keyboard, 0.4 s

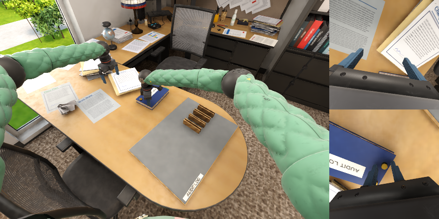R -108 733 716, 0 100 0, 9 0 -100, 36. L -373 631 857, 0 100 0, 55 0 84, 110. Base. Head 2 48. Camera 783, 0 75 66, 100 0 0

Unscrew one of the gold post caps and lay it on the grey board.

R> a1 f2 x24
